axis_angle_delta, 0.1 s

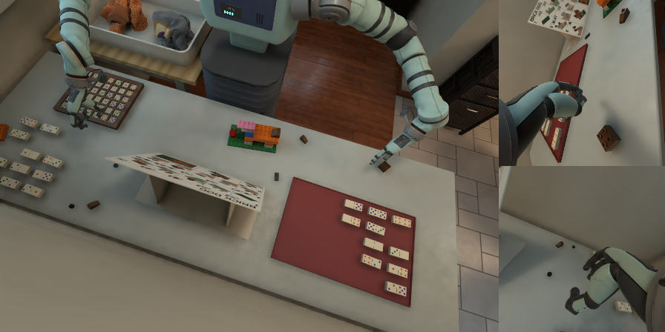R 498 -367 895, 10 27 -96, 94 -33 0, 24, tips 14 13 91, 13 64 91, 6 36 62. L 257 606 815, 12 14 -98, -78 63 0, 0, tips 28 -65 80, 24 -92 102, 5 -34 53. Base. Camera 777 199 1597, -39 -6 -92, -30 95 6

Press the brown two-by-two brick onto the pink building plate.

right position: 2.1 -4.1 -0.1; rotation: 0.12 -0.12 -0.99 2.5; gripper: 2.4; thumb: 0.0 0.0 0.0; index: 0.0 0.1 0.1; middle: 0.0 0.0 0.0
left position: -0.6 2.9 -1.1; rotation: 0.28 -0.09 0.96 3.7; thumb: 0.0 0.0 0.1; index: 0.0 0.1 0.1; middle: 0.0 0.0 0.0
base: 0.0 0.0 0.0
